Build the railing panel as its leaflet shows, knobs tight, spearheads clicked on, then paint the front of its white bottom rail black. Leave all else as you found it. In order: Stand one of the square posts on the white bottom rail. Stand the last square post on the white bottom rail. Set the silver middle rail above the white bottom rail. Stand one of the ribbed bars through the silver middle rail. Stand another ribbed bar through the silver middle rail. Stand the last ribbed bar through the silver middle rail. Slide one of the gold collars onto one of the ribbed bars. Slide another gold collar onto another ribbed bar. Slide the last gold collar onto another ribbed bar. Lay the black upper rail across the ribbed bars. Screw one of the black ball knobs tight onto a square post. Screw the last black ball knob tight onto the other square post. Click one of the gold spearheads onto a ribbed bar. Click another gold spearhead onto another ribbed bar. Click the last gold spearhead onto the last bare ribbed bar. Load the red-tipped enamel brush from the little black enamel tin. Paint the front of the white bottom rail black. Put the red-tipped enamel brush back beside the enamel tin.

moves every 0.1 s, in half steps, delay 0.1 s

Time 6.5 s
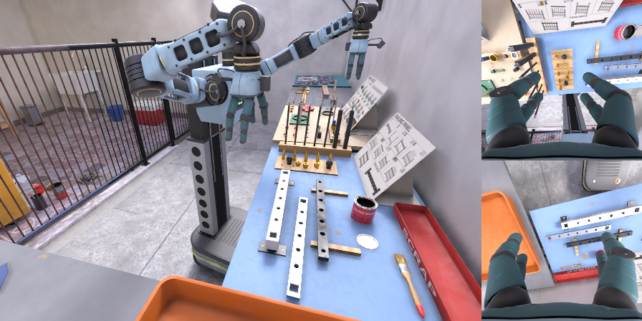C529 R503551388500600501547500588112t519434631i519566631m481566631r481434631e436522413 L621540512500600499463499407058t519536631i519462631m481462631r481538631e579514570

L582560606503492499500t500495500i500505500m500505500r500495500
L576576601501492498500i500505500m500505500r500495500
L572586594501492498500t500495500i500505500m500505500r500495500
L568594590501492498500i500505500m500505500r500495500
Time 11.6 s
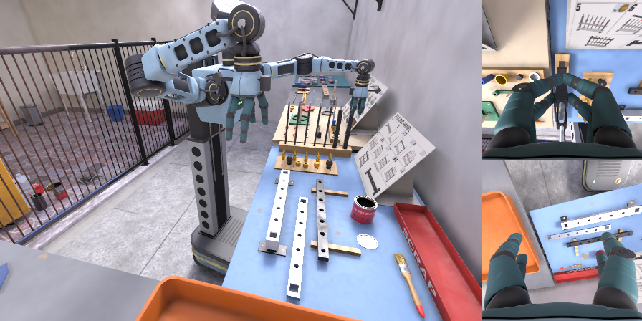C529 R503551388499600500547500588112t519434631i519566631m481566631r481434631e436522413 L647592545500600500473500404000t519507627i519497626m481485630r481515631e585537590

L499464502t500491495i500514492m500527486r500473486
L497440501t500492496i500513493m500526487r500474487
L496424503i500512493m500525488r500476488
L497424501m500524488
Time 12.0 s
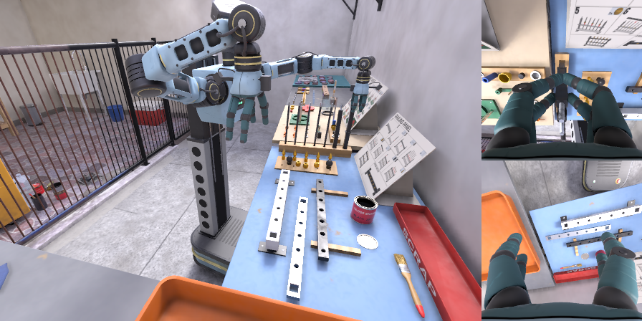C529 R504550388499600500547500588112t519434631i519566631m481566631r481434631e436522413 L648588545500600500473500404000t519507628i519496627m481485631r481515631e585535590

L496436503t500493496
L497458501t500493497i500511494m500524489r500476489
hold
Lt500492497i500513493m500525488r500475488
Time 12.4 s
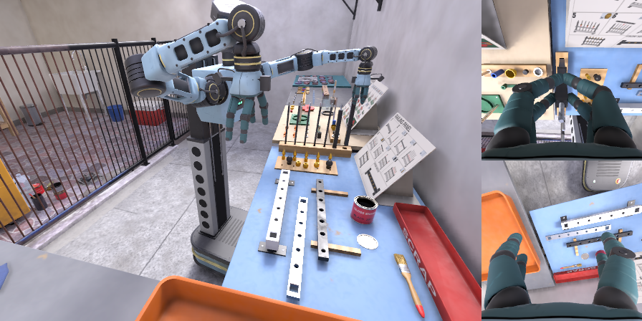C529 R503551388499600500547500588112t519434631i519566631m481566631r481434631e436522413 L648578545500600500473500404000t519507628i519496627m481485631r481515631e585532589

Lt500492496i500512493
Lm500524488r500476488
Lt500493497i500510494m500523489r500477489
Lt500494497i500510495m500522490r500478490
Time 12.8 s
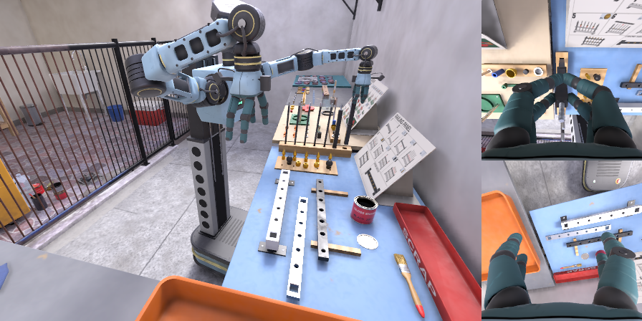C529 R503550388499600500547500588112t519434631i519566631m481566631r481434631e436522413 L648577545500600500473500404000t519507628i519496627m481485631r481515631e585531588

Li500509495
Lm500521490r500479490
hold
R497502501t500502500i500498500m500498500r500502500 L496494503
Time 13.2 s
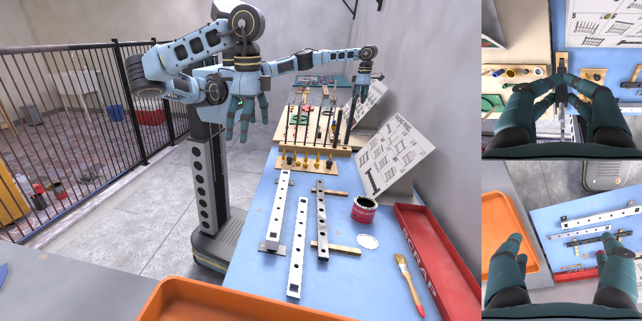C529 R503550388499600500547500588112t519434631i519566631m481566631r481434631e436522413 L648577545500600500473500404000t519507628i519496627m481485631r481515631e585531588

R500510500500504500500t500509503i500486504m500486504r500514504 L496480500m500522490r500478490
R503524499500508500500t500504500i500496500m500496500r500504500e499496502 L492466494i500510495
R494548504500510500500t500503499i500497499m500497499r500503499e486502507 L483458474
R480570508500510500500t500506498i500495498m500495498r500505498e470510512 L471458453
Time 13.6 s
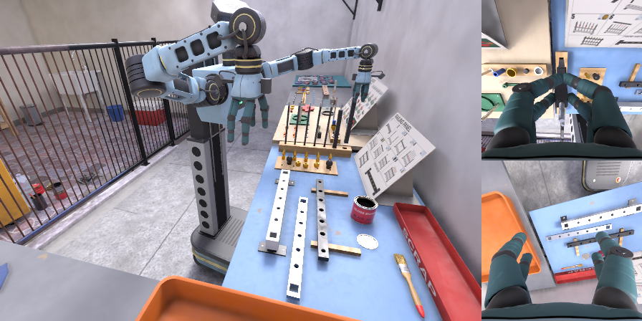C529 R504553388499600501549500587103t519440632i519559633m481559633r481441633e436522413 L647574544500600500473500404000t519507628i519496627m481485631r481515631e585531588

R465594517500510500500t500505501i500493501m500493501r500507501e450518521 L454466425
R453610524500510500500t500516502i500475502m500475502r500525502e440506533 L437472401
R444622529500510500500t500504499i500497499m500497499r500503499 L416480389i500509495
R440626533500510500500t500506498i500496498m500496498r500504498 L398486389r500479490
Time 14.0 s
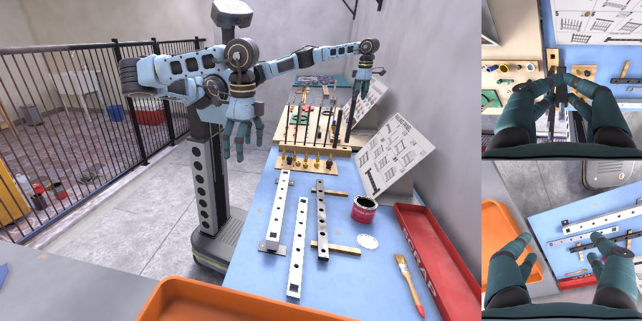C529 R499567390499600500553500585078t519451633i519545634m481545634r481455634e430524416 L641570533500600501473501404000t519507628i519496627m481485631r481515631e585528584

R436628536501510498500t500499499i500501499m500501499r500499499 L379492400m500521490e494480488
R436624536503512499500t500513500i500480499m500480499r500520499 L368496410
R439616535503512499500t500505500i500497499m500497499r500503499 L359498419m500522490r500478490
R445602531500510500500t500504500i500498499m500498499r500502499 L356500425i500510495
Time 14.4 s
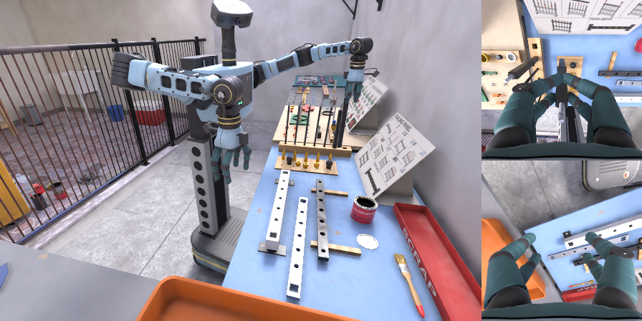C529 R490587394500600500558500581064t519458632i519538632m481538632r481462632e421521424 L623569516501600501473501404000t519507628i519496627m481485631r481515631e584525582

R457580524500508500500t500503500i500496499m500496499r500504499 L356500426
R467558518500506500500t500509499i500485498m500485498r500515498 L356500426
R479534512t500503500i500499500m500499500r500501500 L356500426
R489518508 L356500426e492478447
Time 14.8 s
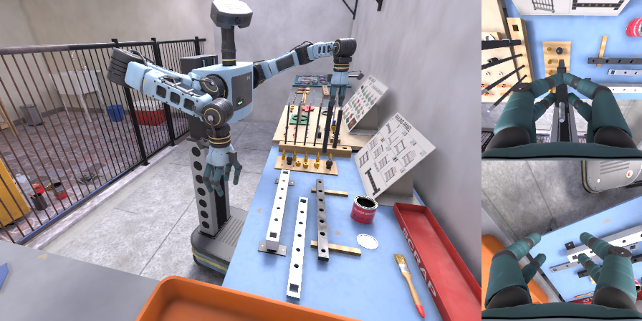C529 R484600398500600501562500579051t519464631i519531631m481531631r481469631e418519428 L601569504501600501473501404000t519507628i519496627m481485631r481515631e583523579

R496506505 L355500428i500509495e488476441
L354500426m500521490r500479490e484476430
L353500427e480478422
L356502426e476480415
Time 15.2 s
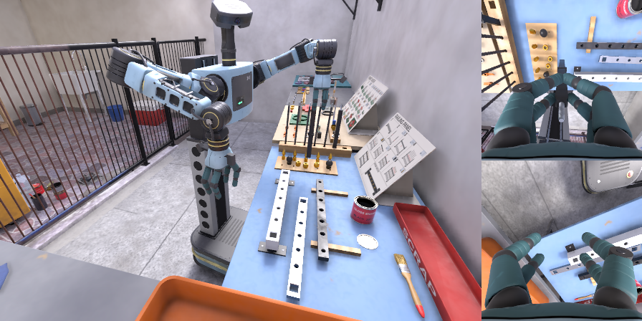C529 R483601398500600501562499578059t519462631i519537631m481537631r481463631e418518428 L579569492501600501473501404000t519507628i519496627m481485631r481515631e582519570

L366504433496500503500m500522490r500478490e473482418
L380508440i500510495
L408518456
L435528469
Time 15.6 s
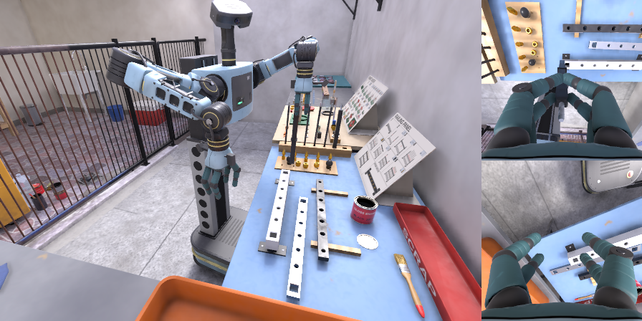C529 R483602398500600501562500578059t519462631i519537631m481537631r481463631e418518428 L558570482501600500473500404000t519507628i519496627m481485631r481515631e578516558

L463536485499500502500
L481538493i500509495
L492528498m500521490r500479490
hold
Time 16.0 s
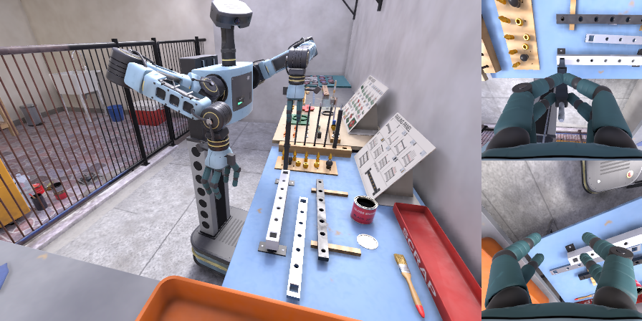C529 R483601398500600501562500578059t519462631i519537631m481537631r481463631e418518428 L552576479500600500473500404000t519507628i519496627m481485631r481515631e576517552

hold
Lm500522490
Li500510495r500478490
hold
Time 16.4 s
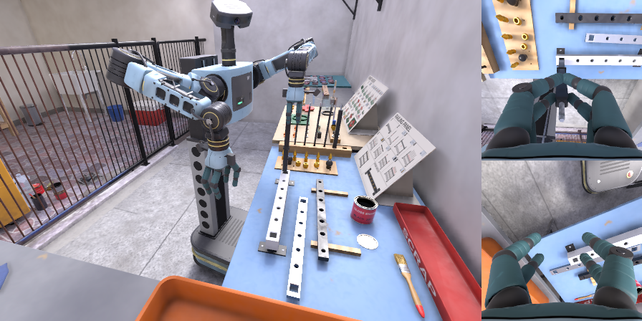C529 R483601398500600501562499578059t519462631i519537631m481537631r481463631e418518428 L552577478500600500473500404000t519507628i519496627m481485631r481515631e576518551

hold
hold
Li500509495r500479490
R497496505 Lm500521490
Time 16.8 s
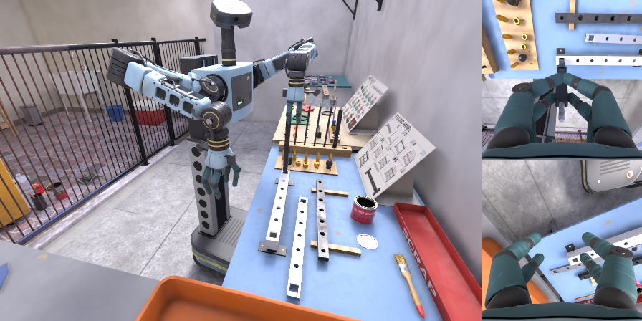C529 R483601398500600501562499578059t519462631i519537631m481537631r481463631e418518428 L552577478500600500473500404000t519507628i519496627m481485631r481515631e576518551

hold
hold
R498498504 Lm500522490r500478490
Li500510495
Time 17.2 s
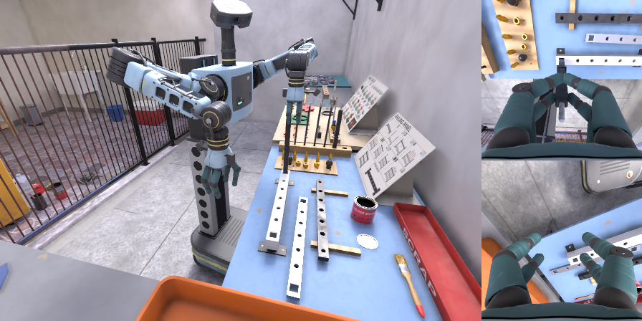C529 R483601399500600501562499578059t519462631i519537631m481537631r481463631e418518429 L552577478500600500473500404000t519507628i519496627m481485631r481515631e576518551

hold
hold
L500506504i500509495
L500516504500502500500m500521490r500479490
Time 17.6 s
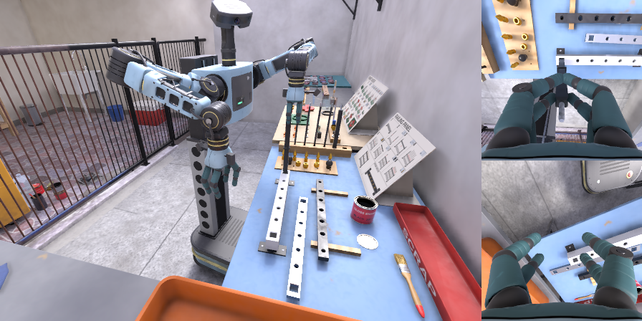C529 R483601399500600501562499578059t519462631i519537631m481537631r481463631e418518429 L552577478500600500473500404000t519507628i519496627m481485631r481515631e576518551

L500526504
L498532504
L498536504m500522490
L498538504i500510495r500478490
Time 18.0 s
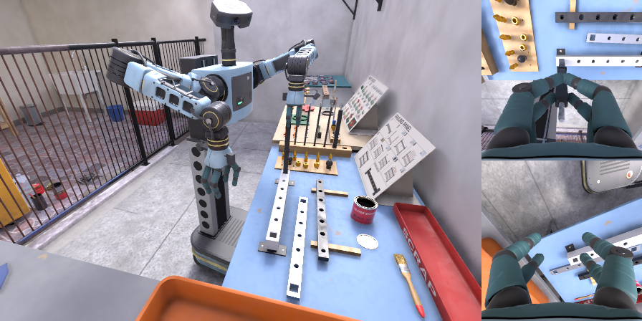C529 R483601399500600501562499578059t519462631i519537631m481537631r481463631e418518429 L552581478500600500472500404000t519507628i519496627m481485631r481515631e577519551

L498536504
L498530504
L498520504
Li500509495r500479490
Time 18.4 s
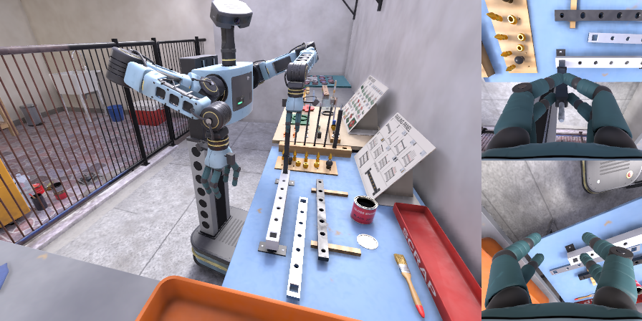C529 R483601399500600501562499578059t519462631i519537631m481537631r481463631e418518429 L552587478500600500472500404000t519507628i519496627m481485631r481515631e578522550

Lm500521490
hold
hold
Li500510495m500522490r500478490
hold
L501500503
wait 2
Lt500496498i500507496m500519491r500481491
Lt500505501i500496501m500508496r500492496
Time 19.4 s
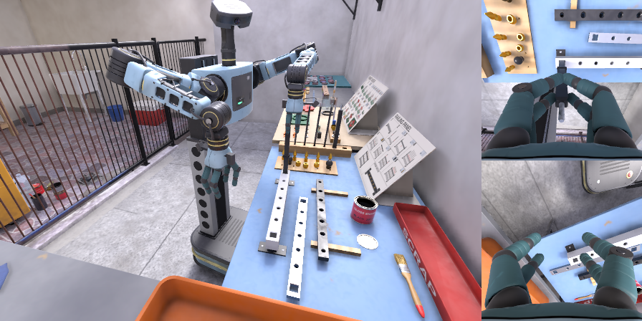C529 R483601399500600501562499578059t519462631i519537631m481537631r481463631e418518429 L552588478500600500472500404000t519507628i519496627m481485631r481515631e578522550

Lt500514503i500484504m500495500r500505500
L500498504t500516503i500479504m500490500r500510500
Li500483503m500490500r500510500
hold
